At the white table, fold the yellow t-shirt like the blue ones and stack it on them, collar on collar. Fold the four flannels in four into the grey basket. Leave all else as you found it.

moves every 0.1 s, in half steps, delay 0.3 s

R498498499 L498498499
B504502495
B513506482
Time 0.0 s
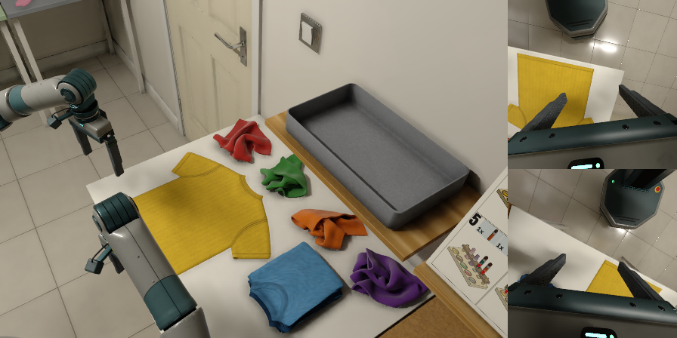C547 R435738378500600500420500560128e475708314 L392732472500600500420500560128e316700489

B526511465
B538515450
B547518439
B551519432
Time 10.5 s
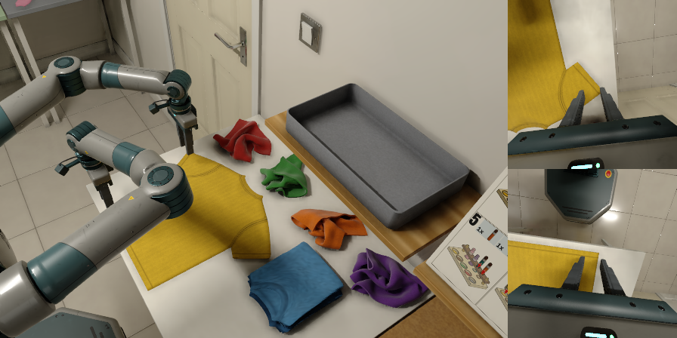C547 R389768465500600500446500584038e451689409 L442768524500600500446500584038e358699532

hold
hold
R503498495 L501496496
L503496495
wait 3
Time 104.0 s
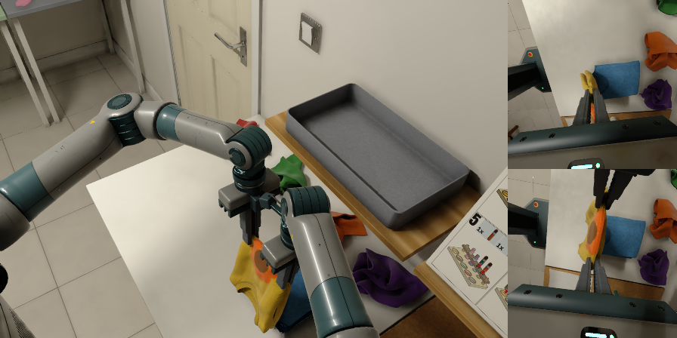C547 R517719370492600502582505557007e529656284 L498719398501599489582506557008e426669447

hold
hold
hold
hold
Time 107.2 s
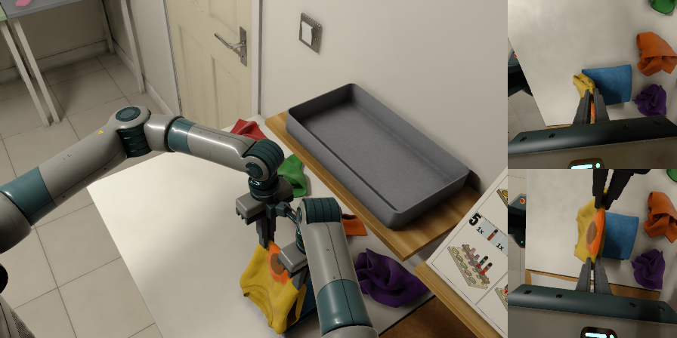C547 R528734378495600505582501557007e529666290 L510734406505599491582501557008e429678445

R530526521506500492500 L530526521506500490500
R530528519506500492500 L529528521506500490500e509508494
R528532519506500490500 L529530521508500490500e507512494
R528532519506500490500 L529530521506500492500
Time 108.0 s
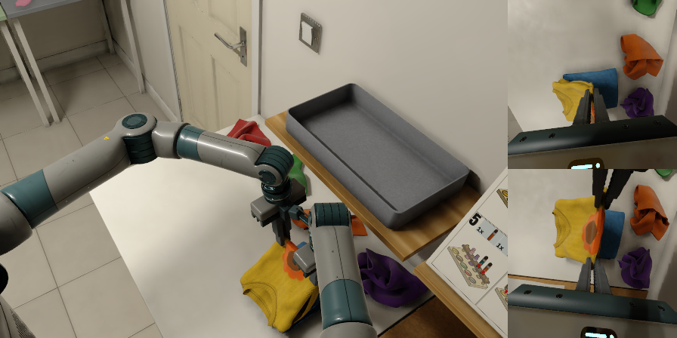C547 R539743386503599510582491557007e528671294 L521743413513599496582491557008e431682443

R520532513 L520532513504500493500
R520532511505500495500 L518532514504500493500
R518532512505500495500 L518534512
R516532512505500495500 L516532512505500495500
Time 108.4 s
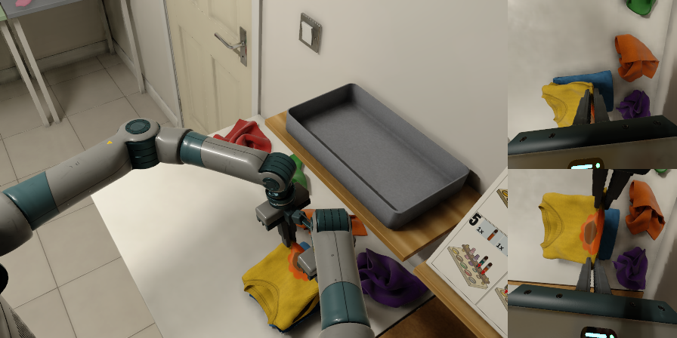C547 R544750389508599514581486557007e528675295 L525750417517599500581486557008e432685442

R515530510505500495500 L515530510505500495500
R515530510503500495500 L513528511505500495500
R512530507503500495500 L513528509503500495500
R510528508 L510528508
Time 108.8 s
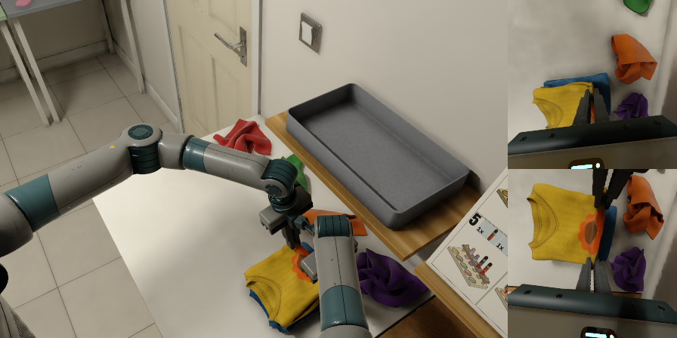C547 R547756391510598516581483556007e528678297 L528756419520598501581483556008e433688441

R510526506 L510526508
R508524506501502498500 L508524506501500498500
R507524504 L507524504
R507522504501500498500 L505522505501500498500
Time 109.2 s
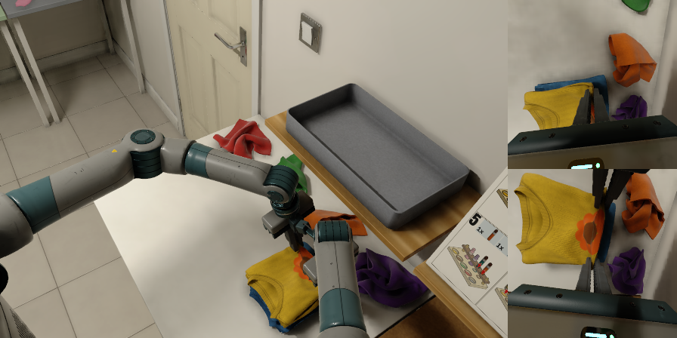C547 R550761393512598517580481556007e527681298 L531761420521598502581481556008e433691440

R507520504501500498500 L505520503501500498500
R505518503 L505518503
hold
R500508500
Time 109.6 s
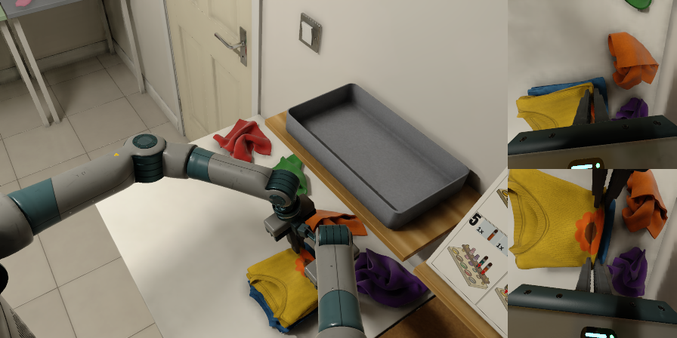C547 R551765394513598517580480556007e526684299 L532765421522597503580480556008e434694439

hold
hold
hold
hold
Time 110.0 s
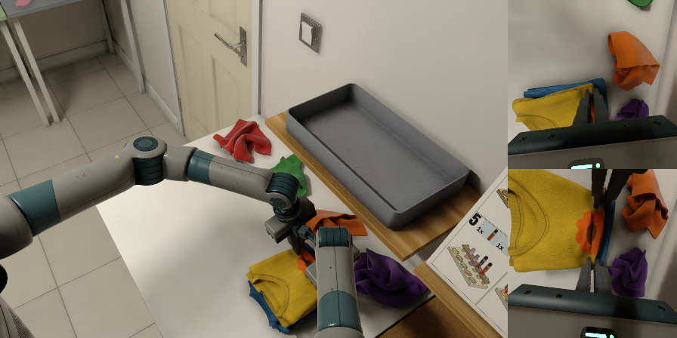C547 R551766394513598518580479556007e526685300 L532766421523597503580479556008e434694438

L498504501502500499500
hold
R499502498499500498500 L500502500e501494498
R499500498501500498500 L500498500501500498500e502494499
R499496498 L500494500503502497500
R501494498503502495500 L498492501503502495500
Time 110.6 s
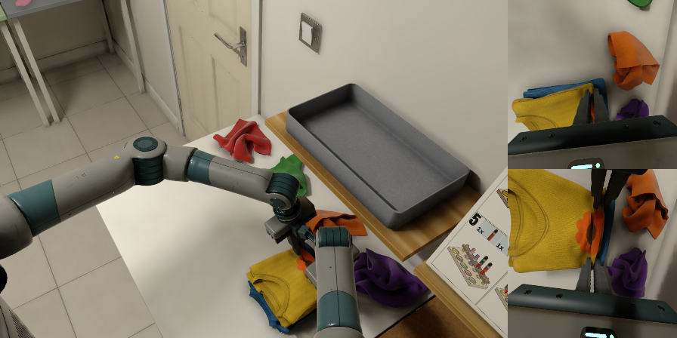C547 R551766394513598518580479556007e526685300 L532766421523597503580479556008e434694438

R499494498503502495500 L501492502503502495500
R500494500503504495500 L501494502505502495500
R502496501503504495500 L503494503505502495500
R503498503503504495500 L506498507505502495500
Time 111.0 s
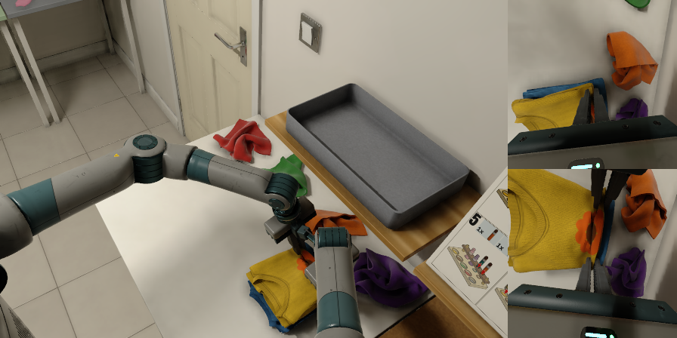C547 R552765394515597519580477555007e527684299 L533765422525597504580477555008e433693439

R503502505503502495500 L507500511503502495500
R503502505503502495500 L507502512503502495500
L506502509
R501502502 L503500505501502498500
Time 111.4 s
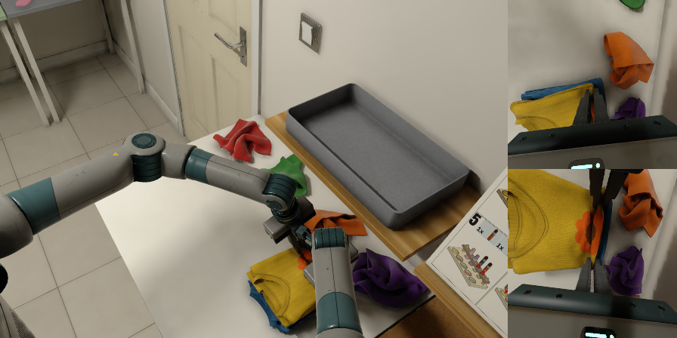C547 R552765395518596520581475553007e527684299 L534765422527596506580474553008e433693440

hold
hold
hold
R505496505505500495521 L505496505503500495520
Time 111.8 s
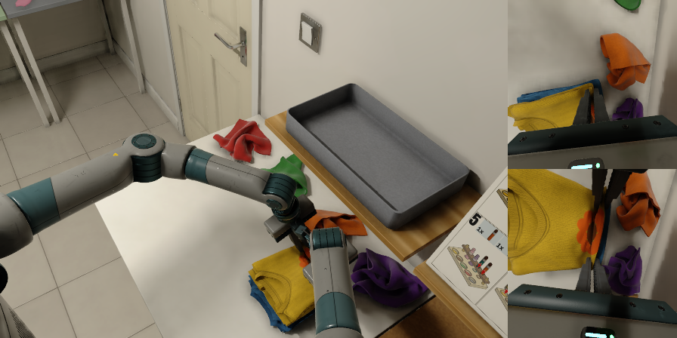C547 R553765396519596520581473552007e526684299 L535765424529596506581472552008e433693440

R511492511508500490539 L513492509506500490538
R516490514509500487500 L518488512507500488500
R516490512507500488511 L518490512510500489511
R516490512508500490500 L517490510508500490500
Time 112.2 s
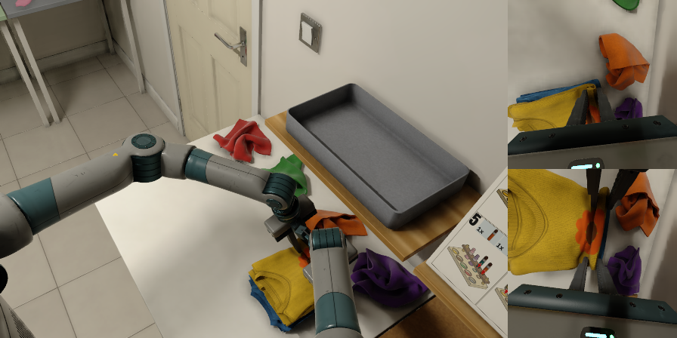C547 R554765397521595522580470552046e527684299 L536765425531595507580470552045e432693440

R511490510508500490500e500492500 L512490507508500490500
R510484506508500490500e502492493 L508484506508500490500
R505476503508500490500e504490491 L503476503508500490500
R502470499508500490500e505490488 L502470501507500488500
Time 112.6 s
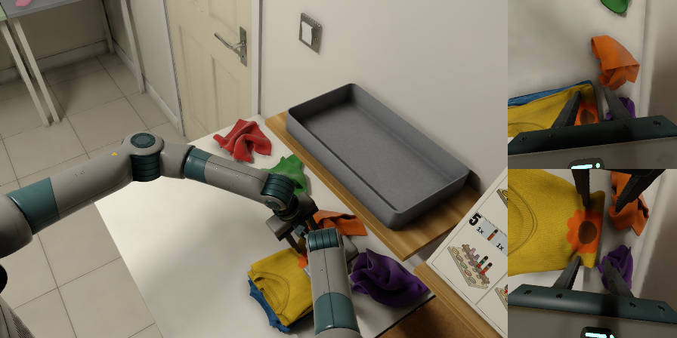C547 R556763399527593526578463551057e527683298 L539763426536593511578463551056e432693440

R500464500508500490503 L502464499507500488503
R500460500509500487500 L502462499507500488500
R500458500509500487500 L499458498507500488500
R495458497506500490500 L495458495
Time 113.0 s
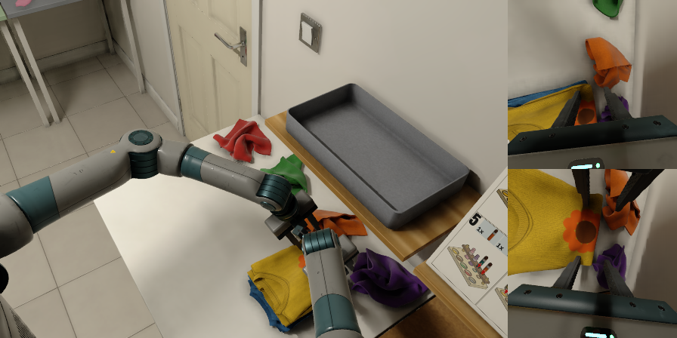C547 R557759399533589530575456549060e528680296 L539758427543589516575455549059e430692443

R487460491 L487458489
R475458484500500500500 L475458484500500500500e494476508
R464458474499500502500 L463458477e490474511
R452458467 L452460469499500504500e483472515
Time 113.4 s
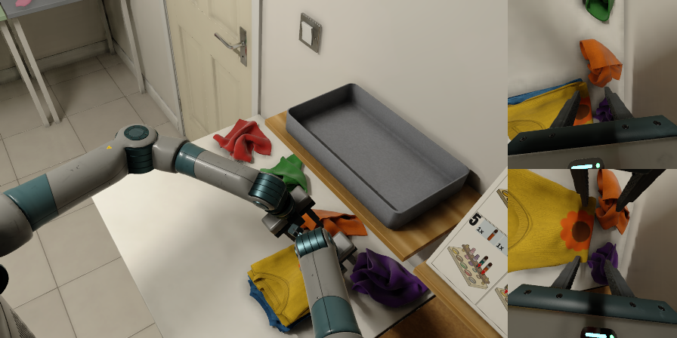C547 R556752399538587533573450547060e529677293 L539752426547586518573451548059e428690445

R447464465497500505500 L447462465
R445468463496500507500 L445468463496500507500
R445474465492500510500 L445474465492500510500
R445480465489500513500 L445480465490500515500
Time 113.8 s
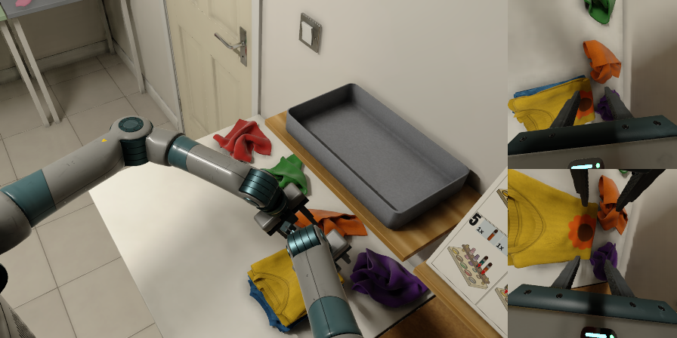C547 R550746394537587532573451547060e530672289 L532746422546587518573452548059e425685447

R445484465488500516500 L447482465488500518500
R447486465488500518500 L447484465488500518500
R449488464488500518500 L447488465488500518500
R449488466490500517500 L449490466490500517500
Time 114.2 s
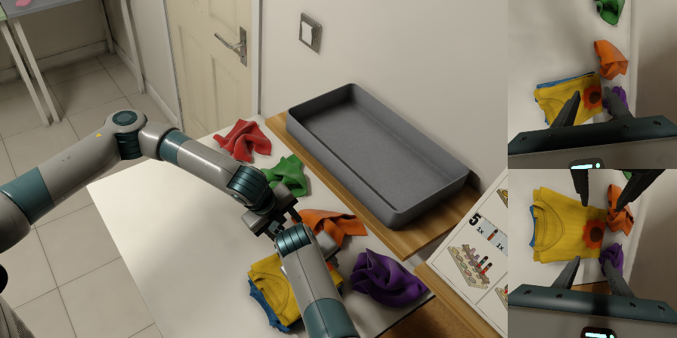C547 R541743389531591528576459550060e530669286 L523742417540591514576459550059e422682449

R452490467490500515500 L452492467490500515500
R455492471492500515500 L455492471492502515500
R457494472491500513500 L457494472491502513500
R460496475492500510500e499492498 L462496475493500512500
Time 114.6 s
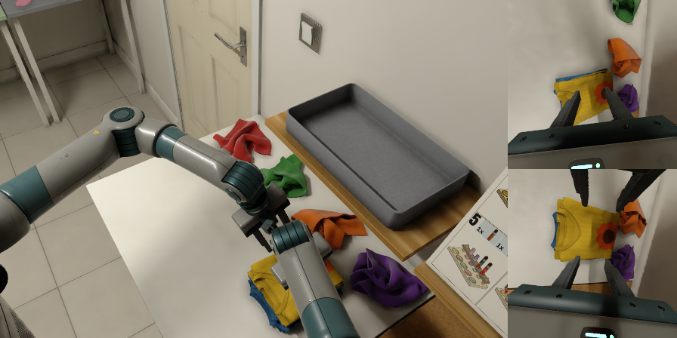C547 R532741383521595522580470552060e531667284 L514741411530595507580471552059e422681450

R467498478492500510500 L467498478494500510500e500496500
R477498485 L477498485e500496500
Le500498500
L495498497
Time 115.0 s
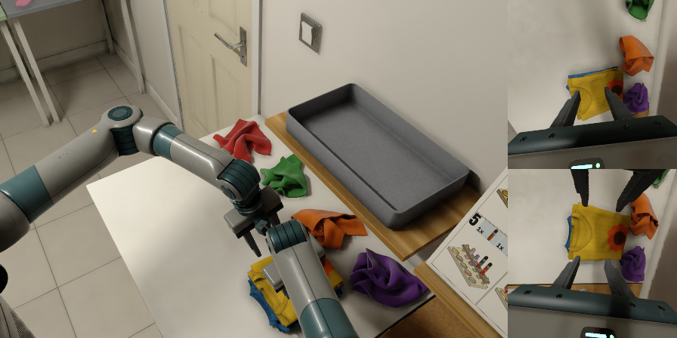C547 R526740379515597518582478553060e531665283 L508740407524597503582478553059e421680450

hold
hold
hold
hold
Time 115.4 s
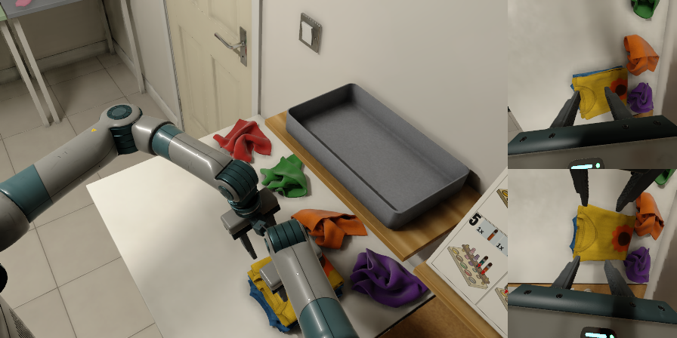C547 R525740378514598517582479553060e531665283 L507740406523597503582479553059e421680451

hold
L499498498
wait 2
R499498496499494498500 L500500500498494501500
R500498494499486496500 L499500502498488499500
R501500489497480495500 L499502504495482497500
R501500489496476493500 L499502504497480497500
R501500487496474493500 L500502506497478495500
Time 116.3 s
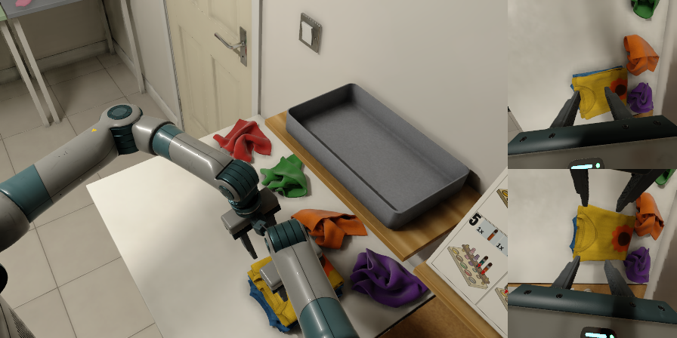C547 R525740378514597517580479555060e531665283 L508740406523597503581479555059e421680450

R501498487496472493503 L498504507495476495503
R503500487495468491500 L498504509495472495500
R503500487495466491495 L498504509495470495495
R502500485494464491500 L500504508495468495500
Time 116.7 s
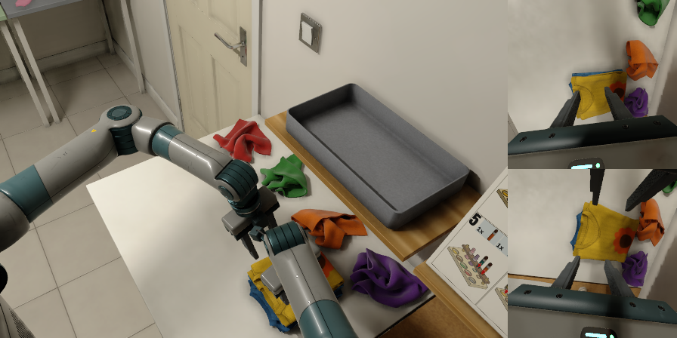C547 R526741377515597517572477565060e531665282 L508741407525597504574479564059e420681451

R502498485494464491500 L498504509495468495500
R502498483493462489500 L499504511495466495500
R502500483495460489500 L499504513494466493500e493508504
R502500483493458489500 L499506513492464494500e493508504
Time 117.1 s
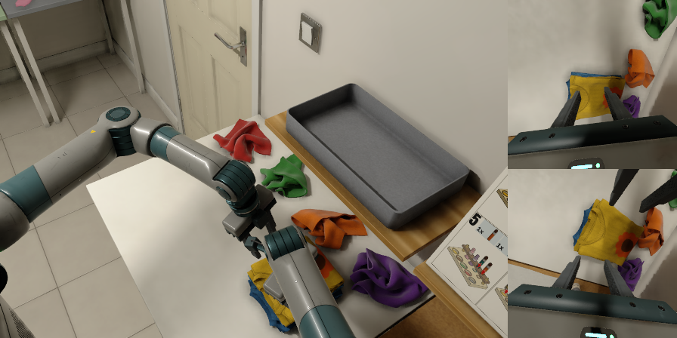C547 R526741375516597517557476579058e531664280 L508742409527596505561479576057e419683452

R504500482493458489503 L499506513492464494503
R504498482493456488500 L499506513492462494500
R504500482493456488496 L499506513494460493494
R504500482493454488500 L499506513494460493500
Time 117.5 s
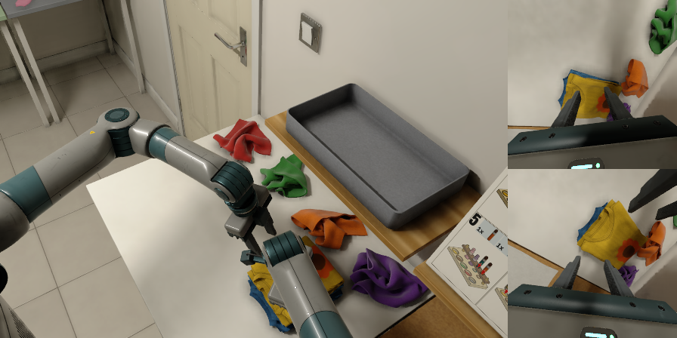C547 R527741372518597518535477591058e532664277 L508743411529596506544481588059e417684453

R503500481493456488493 L499506513494460493493
R503500481493454488500 L499506513492462494500
R504500482493456489500e502496483 L499506513492462494500
R502500483493456489500e501490481 L497506513492462494500
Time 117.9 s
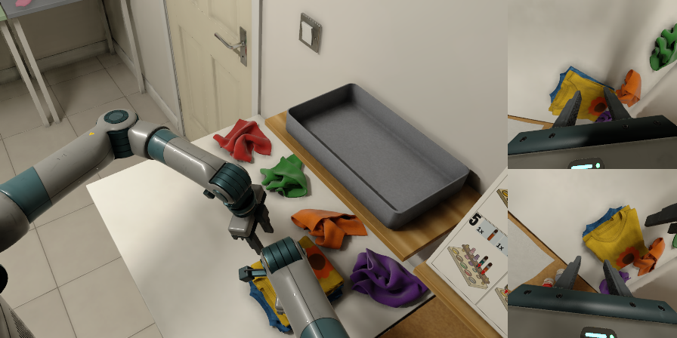C547 R528741369521596519506480598054e532663274 L508745414530595510519484597053e416687453

R502500483493456489500 L497506513492462494500
R502500483493456488500 L497504513494462493500
R502500485495458489503 L499504513494462493503
R502500485495460489500 L499504511494464493500
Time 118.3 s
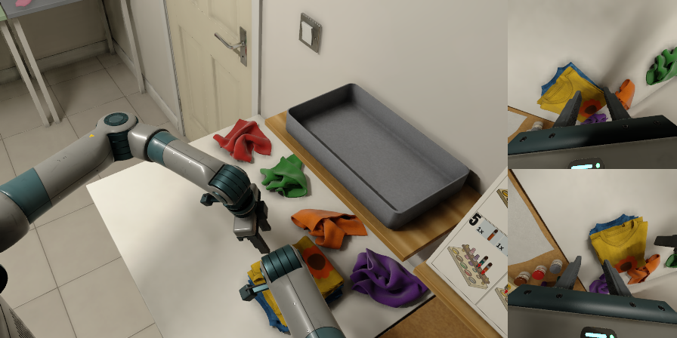C547 R529742366522595520480484597054e532662271 L508746416531594512497488599053e416689453

R502500483493462489495 L499506511494466493496
R502500485493464489500 L499504511494468493500
R500500485494464491500 L497504511495470495500
R501500487495466491500 L499502511495470495500e503506497
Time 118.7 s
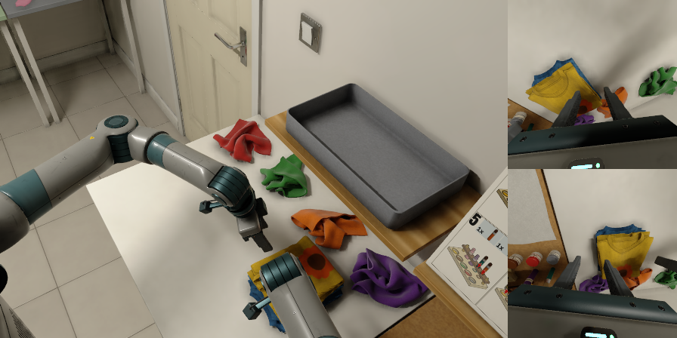C547 R529742364523595523459488590057e532661267 L508747418532594515478492597056e415691453

R501498487496468493500 L498504509495472495504e503506497
R501498489496472493500 L498504507495474495500e503506497
R501498489496474493500 L498504507497478495500
R500500492496476493503 L498502507497480497500
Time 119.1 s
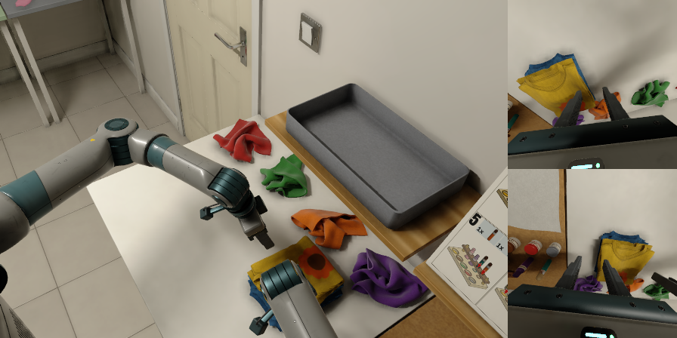C547 R530742362523594524439495579052e532661264 L508748420532593518459496591050e415692453

R500500492497478495500 L498502507497482497500
R498500494497486497496
hold
R499498498499498498500 L498498501500498500500
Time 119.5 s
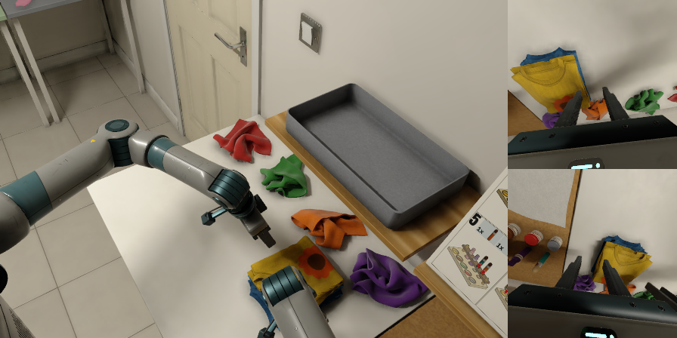C547 R530743360523594525428499569055e532661262 L508749421531593520448499585050e415694453

hold
hold
R498498499
hold
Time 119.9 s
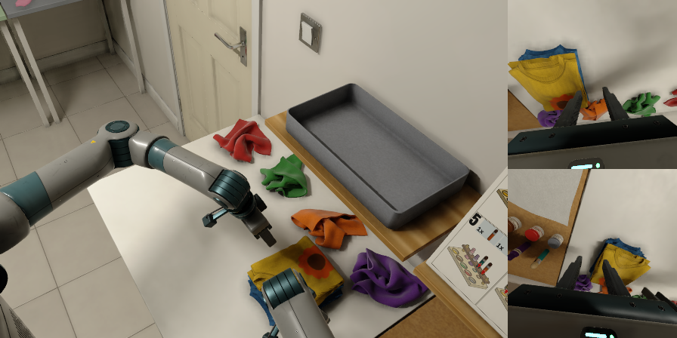C547 R530743360523594525426500567050e532661261 L508749422531593520446500584050e415694453

hold
B500502500
B502510500
B503521500
B505533499
B507543500
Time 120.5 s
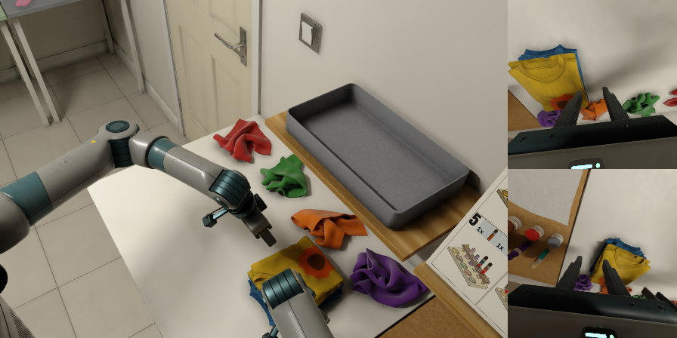C547 R530743360523594526426500567050e532661263 L508749422531593520446500584050e415694454

B509552500
B509558500
B510564499
B510568500
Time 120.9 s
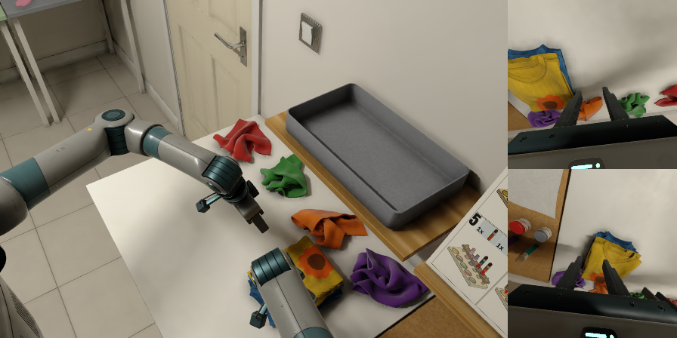C547 R523743376523594526426500567050e525661278 L501749438531593520446500584050e408694469

B511570500
B511569500
B511567500
B510564500
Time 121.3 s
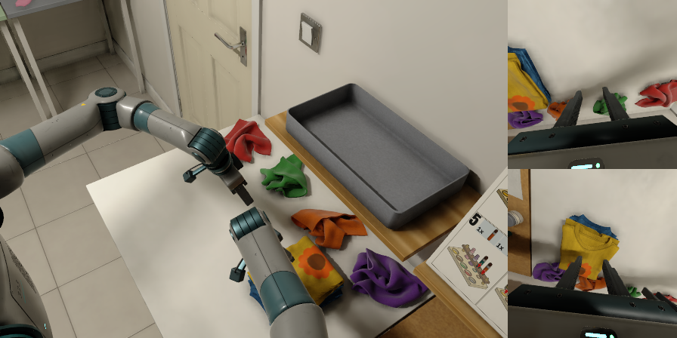C547 R512743401523594525426500567050e514661303 L490749463531593520446500584050e397694494

B509558500
B508550500
B506541500
B505531500
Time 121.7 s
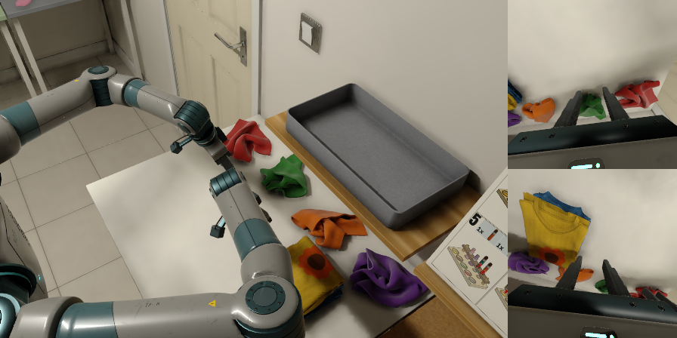C547 R501743426523594525426500567050e503661327 L479749488531593520446500584050e386694518

B503519500
B501508500
hold
hold
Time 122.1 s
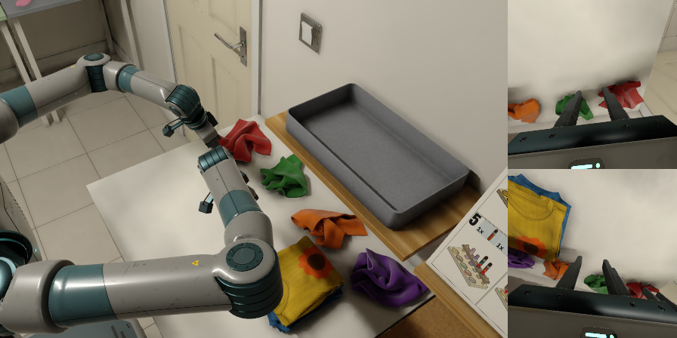C547 R495743439523594525426501567050e497661340 L473749501531593520446500584050e381694531

hold
hold
hold
hold
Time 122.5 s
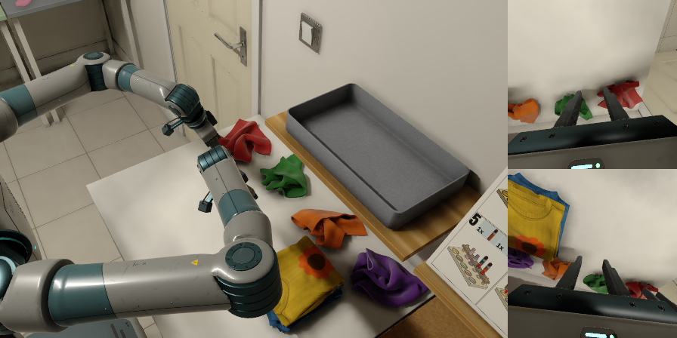C547 R495743438523594525426500567050e497661340 L474749500531593520446500584050e381694531

hold
hold
R499498498 L501498496504506501503
R501500498500498500500 L503498495511510501500
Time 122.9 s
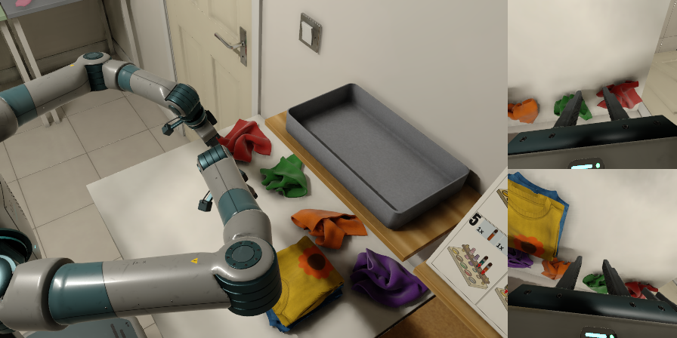C547 R495743438523594525426500567050e497661340 L473749500531593520446500584050e380694531

R503500495502496499500 L506498492515516500495
R505502495 L510498489517518502494
R504502493502496499500 L511500487519522501500
R505502495501494498500 L513502486521524501500
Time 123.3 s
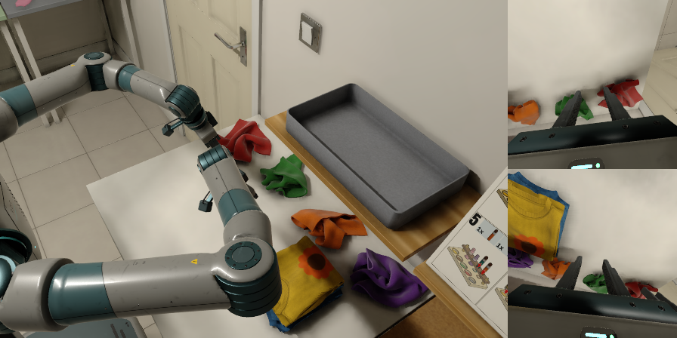C547 R496743438523594526425500566050e497661339 L474749500532592523451495587047e382693531

R505502495501494498500 L513502488523526500500
R505502495501494498500 L515502488525526501500
R507504494502494499500 L517502487525528501500
R509504494502494499500 L521504484528530503496
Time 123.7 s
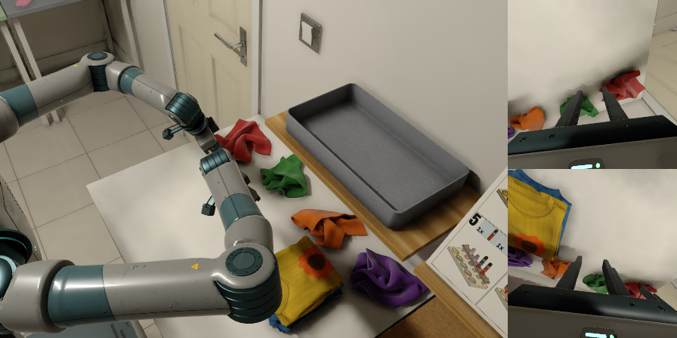C547 R497743437523593527423500564050e497662337 L476750498534589529462486591047e385693529

R508504492502494499500 L523506486530532502500
R508504492501492498500 L523508484530532502495
R506504492501492498500 L524508483530532502500
R507504494501492498500 L525508485532534502500e528490480
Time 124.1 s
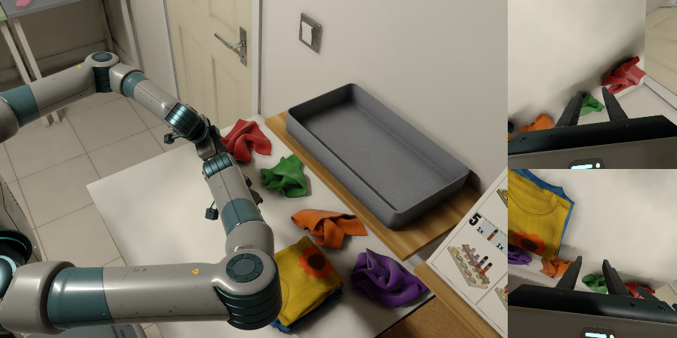C547 R498744436522593529421500562050e497663335 L480750496539585536477471593043e389691526

R509504494504492499500 L529510484532534502500
R508504492504492499500 L529510484532536502497
R508502492504492499500 L528512482532536502500
R506502492501492498500 L531512483532534502500
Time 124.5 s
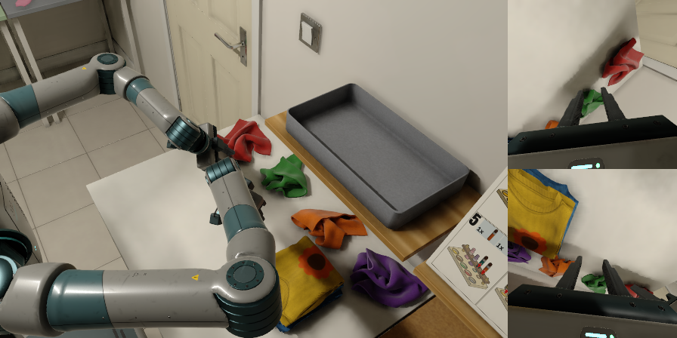C547 R500746435522592531418500557050e497664332 L485753493546577543498452588039e393690523

R509502494501494498500 L531512485534530503500
R509504494501494498500 L532512489536526503500
R509504494502494499500 L534512489536524505500
R506504492502492499500 L535514493536524505497
